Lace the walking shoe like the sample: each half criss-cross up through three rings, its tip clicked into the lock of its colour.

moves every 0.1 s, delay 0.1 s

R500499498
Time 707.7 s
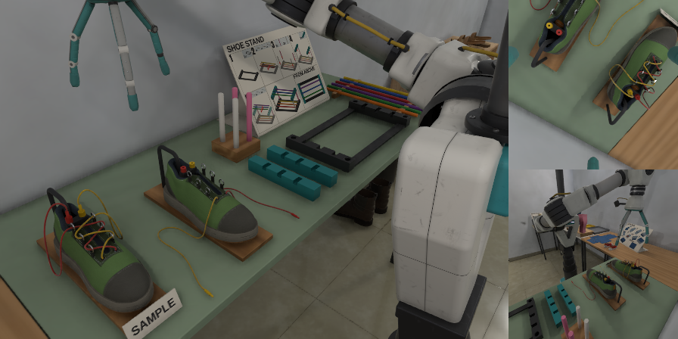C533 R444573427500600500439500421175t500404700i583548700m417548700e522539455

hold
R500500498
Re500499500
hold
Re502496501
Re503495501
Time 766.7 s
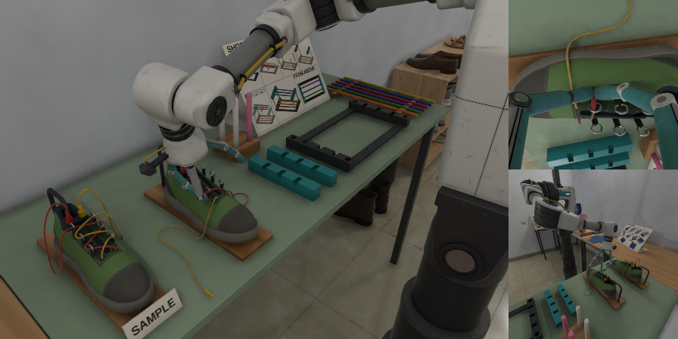C533 R475634426511593535476468592072t500494700i506504700m401557692e534542459

R496504494508496492500
R497504494508498492500
R498504496507499493500
R498502496506499495500
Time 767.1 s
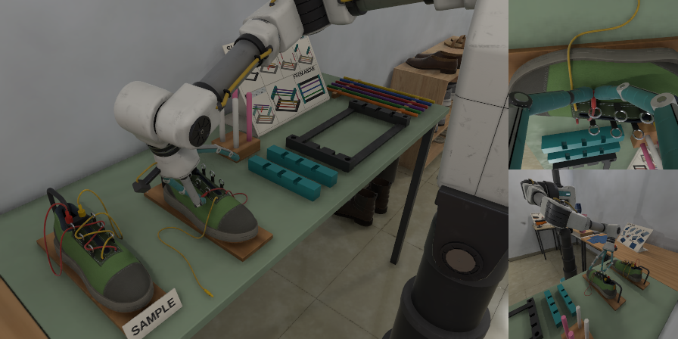C533 R474635425519587545467463587072t500494700i506504700m401557692e527542451

R499501497504500497500
hold
R500499499
hold
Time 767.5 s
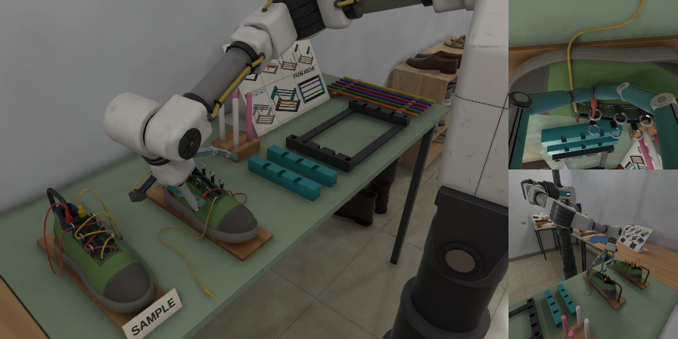C533 R473636424522585548465460585072t500494700i506504700m401557692e524543446

hold
Rt500496499i505503500
Ri504502499
Ri504502499
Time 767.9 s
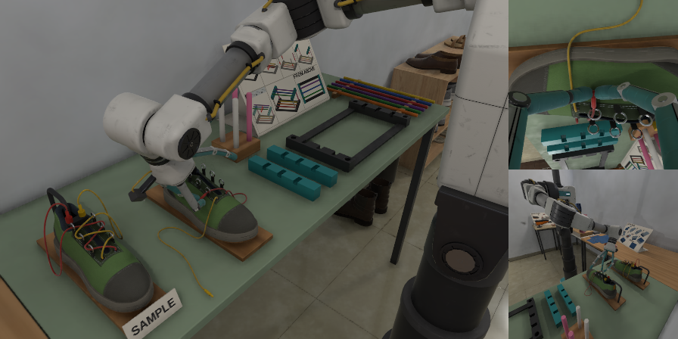C533 R473635424522585548466460585074t500493699i507504700m401557692e523543446

Rt500494500i505503500
Rt500494501i503502501
Rt500496501
hold
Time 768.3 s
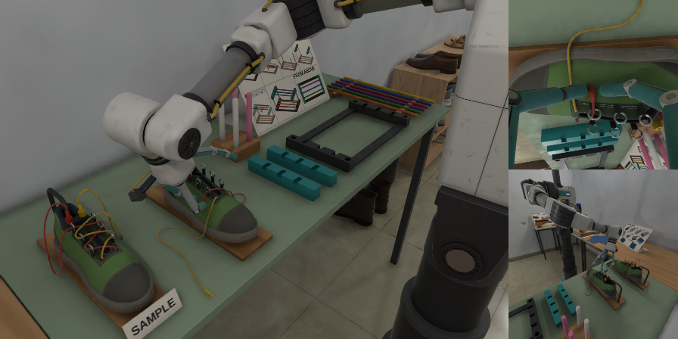C533 R473635424522585548466460585083t500485699i513508699m401557692e523543446

hold
hold
hold
hold
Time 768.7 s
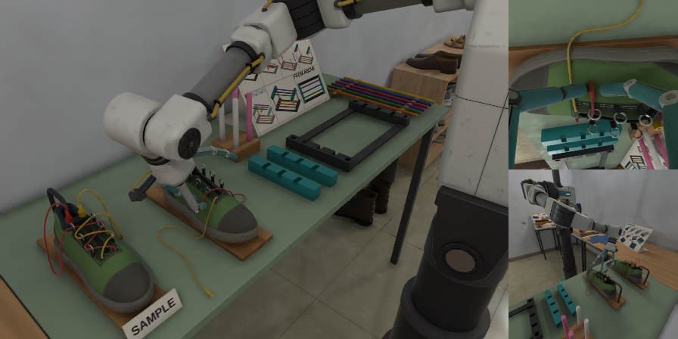C533 R473635424522585548466460585084t500484700i513508700m401557692e523543446

hold
hold
R500500498502500498500e494497494
R500500498503500495500e489494487
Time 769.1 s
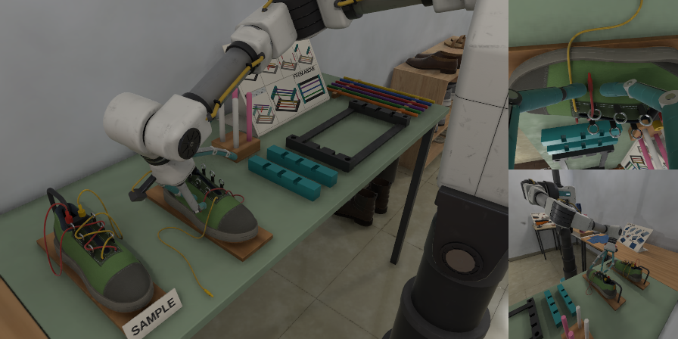C533 R473635424522585548466460585084t500484700i513508700m401557692e523543446

R499501497506500492500e482491477
R498501497508500490500
R498502496509499489500
R498501496510499488500
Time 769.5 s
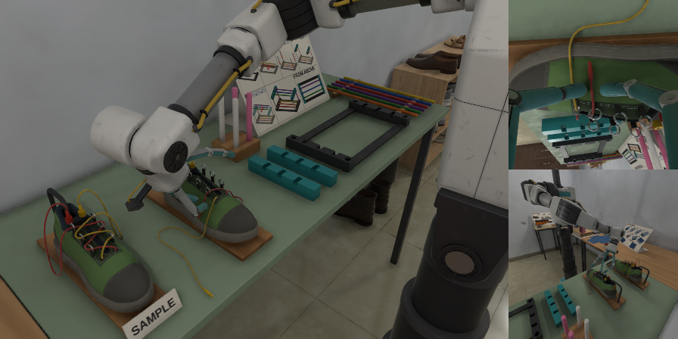C533 R474636424529579554462458582084t500484700i513508700m401557692e519541440

R498501496510499488500
R498502495510500488500
R498502496510500488500
R499502496510499489500
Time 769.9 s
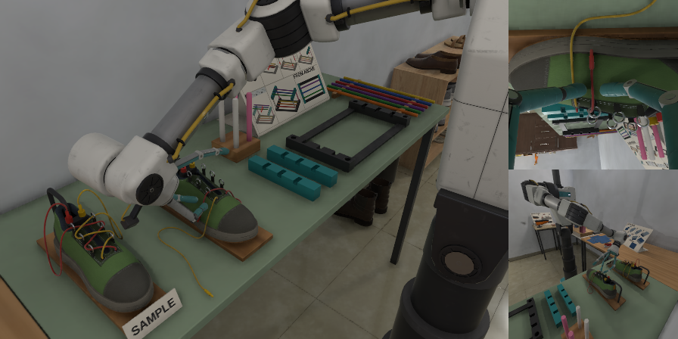C533 R473636424540567562455455577084t500484700i513508700m401557692e513544427

R499501497508499490500
R500500497506499493500
R500499498504500496500
hold
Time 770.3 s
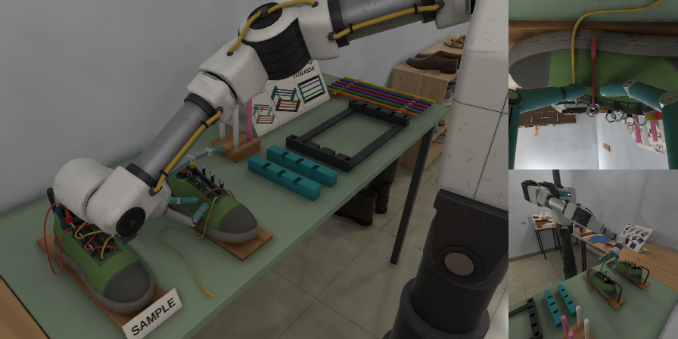C533 R474636424546557568450454573084t500484700i513508700m401557692e511550415

hold
hold
hold
hold
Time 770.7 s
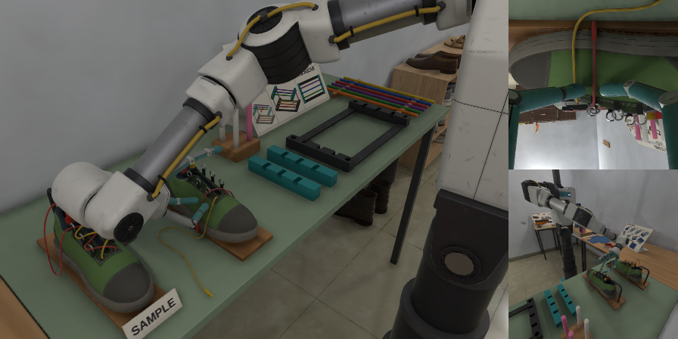C533 R474636424547556569449453572084t500484700i513508700m401557692e511551413

hold
R501499500
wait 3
R501499500
R502499501
R502500502
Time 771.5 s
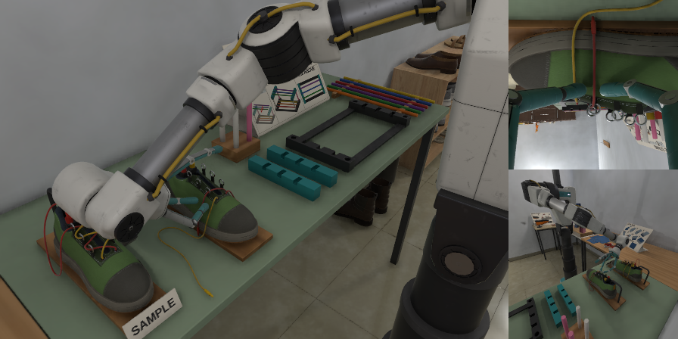C533 R474636424547556569449453572084t500484700i513508700m401557692e511550413

hold
R501500502
R502500501
R502500501
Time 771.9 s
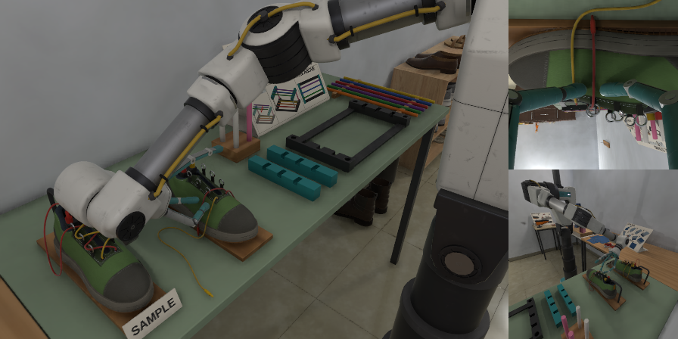C533 R474636425547556569449453572084t500484700i513508700m401557692e511551413

R502500501
R502500501
R502501501
R502501501e500499497
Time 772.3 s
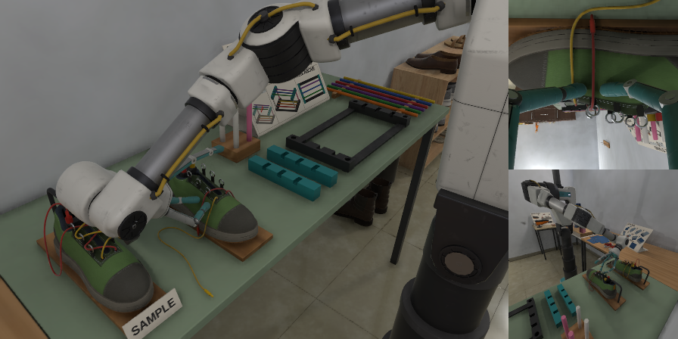C533 R474637425547556569449453572084t500484700i513508700m401557692e511551414

R502501501
R501499499
R501499499
hold
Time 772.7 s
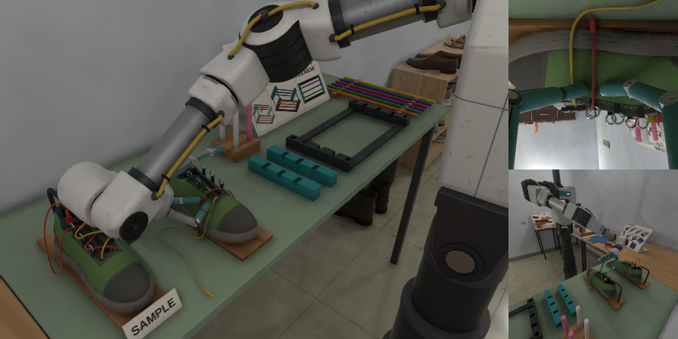C533 R475637426547556569449453572084t500485699i513508700m401557692e512550414

hold
Rt500499500
hold
Rt500505500i494496500
Rt500503501i495497500
Rt500503501i494497500
Rt500503501i497498499
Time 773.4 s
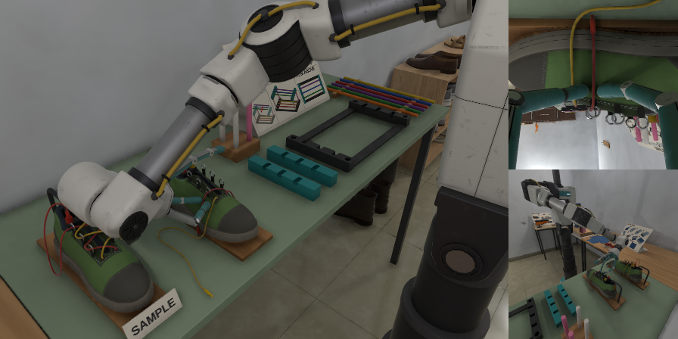C533 R475637426547556569449453572080t500487700i510506700m401557692e511550414

Rt500504501
Rt500505501i499499500
Rt500507499
Rt500508497
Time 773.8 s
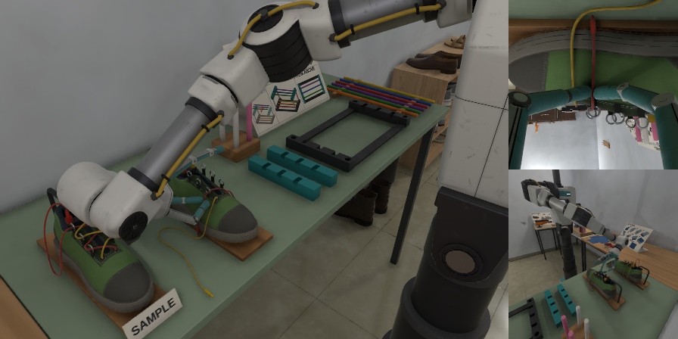C533 R474637425547556569449453572074t500491701i506504699m401557692e511550414

Rt500505497
R501499500t500502498
Rt500500499i499497499
Rt500499500i498495499
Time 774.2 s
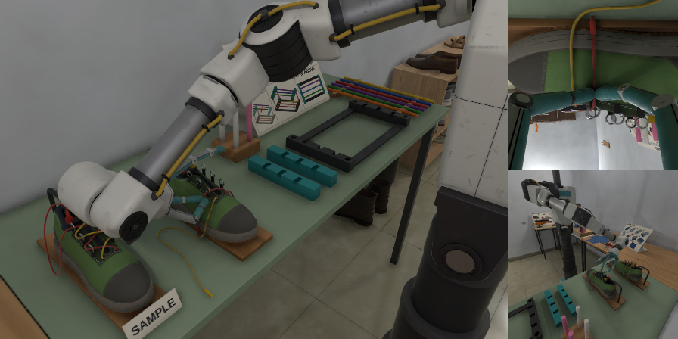C533 R474637426547556569449453572072t500495699i506505700m401557692e511550414

Rt500499500i498494498
Ri499497499
Ri499499499
Rt500495500i505504500m490506494
hold
Rt500494500i505504500m490505493
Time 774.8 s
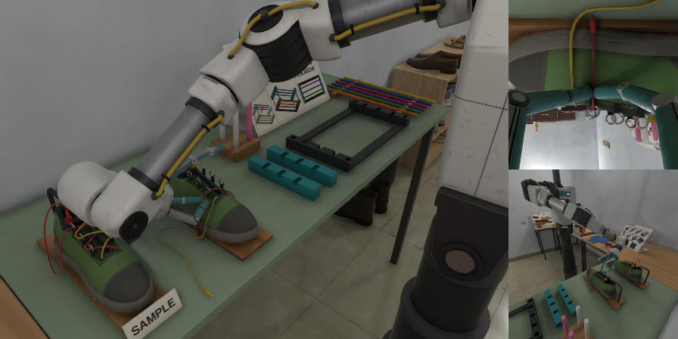C533 R475637426547556569449453572080t500490699i508504699m395561689e511550414

Rt500496500i504502500m492504494
Rm493504494
Ri501501500m492505493
hold
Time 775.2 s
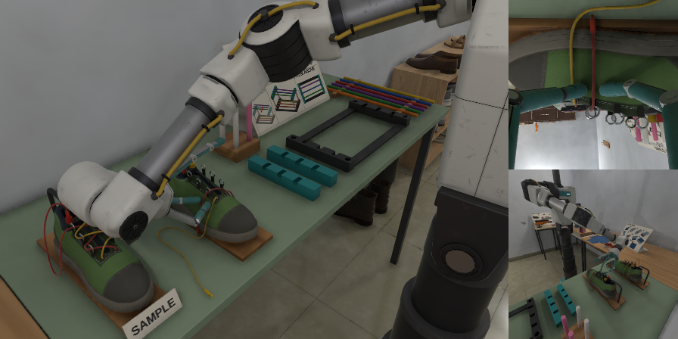C533 R474637426547556569449453572095t500485699i513507699m385566681e511550414

hold
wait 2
R500498497499500501500
R498498495497500503500
R497501494494500505500
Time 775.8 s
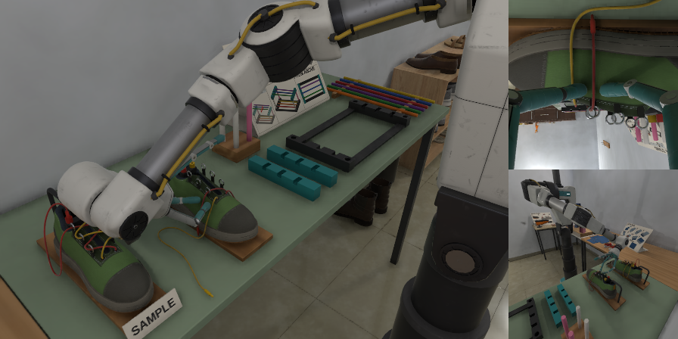C533 R474637425547556569449453572099t500485700i513508699m381569678e511550414

R497506494492501507500
R497510495491502508500
R497512496491502508500
R497514496492502508500
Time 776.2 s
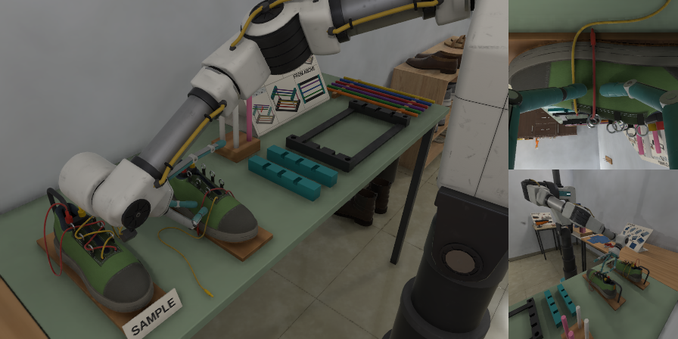C533 R473639424543563565452455576099t500485700i513508699m381569678e512548419

R498514496492502508500
R499515497493503507500
R500516499493503506500
R501516500494502506500
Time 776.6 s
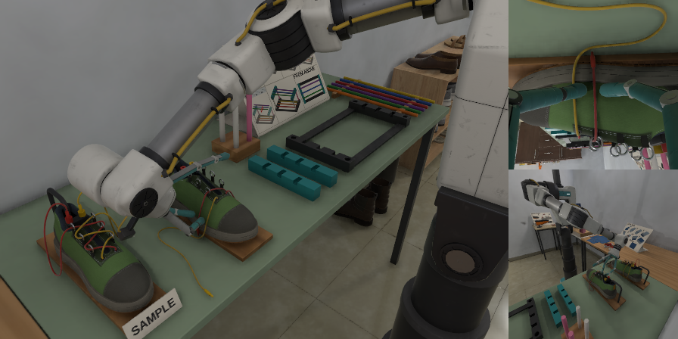C533 R472645422538573556459459581099t500485700i513508699m381569678e514549424

R501516500494502506500
R501513500495502505500
R500510500496502504500
R500506500
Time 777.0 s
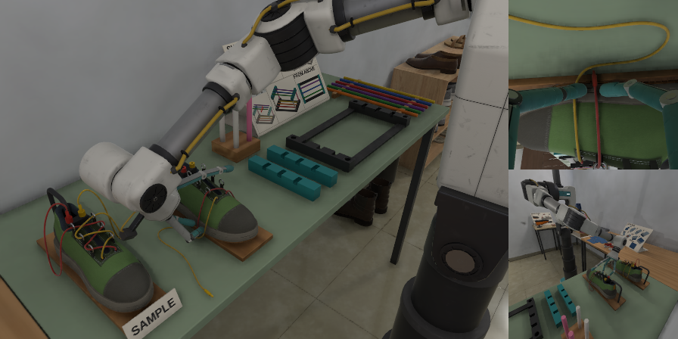C533 R471651422535579550464462585099t500485700i513508699m381569678e517551429

R500502499499500501500
hold
hold
hold
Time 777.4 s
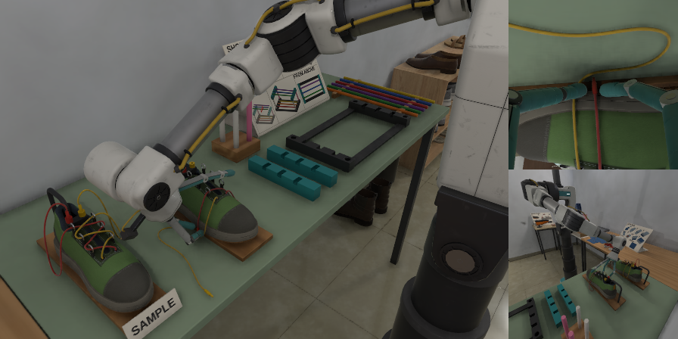C533 R471653422534581548465463586099t500485700i513508699m381569678e518552430

R500500500
hold
R500501500
hold
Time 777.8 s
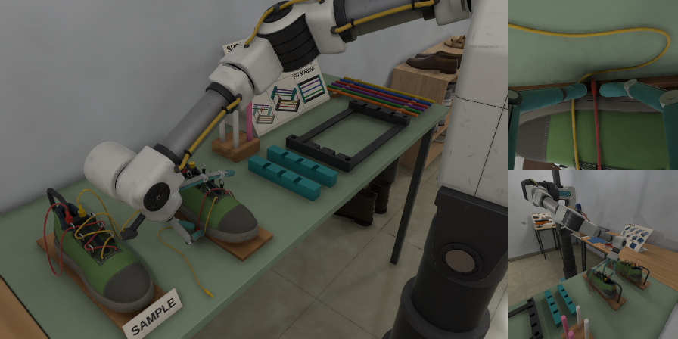C533 R471653422534581548465464586099t500485700i513508699m381569678e518552430

R501501500
hold
hold
R500500499
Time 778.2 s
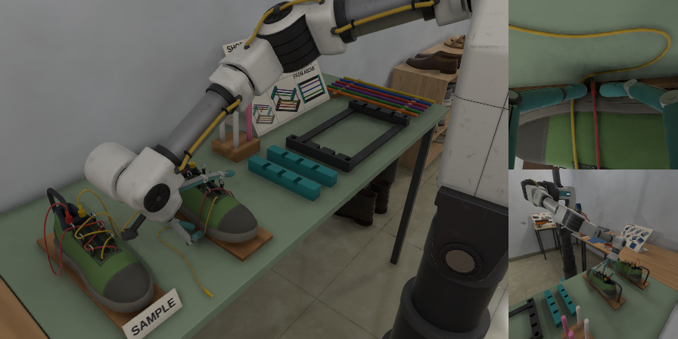C533 R471654422534581548465464586099t500485700i513508699m381569678e518552430

hold
R500500499t500499500
hold
hold
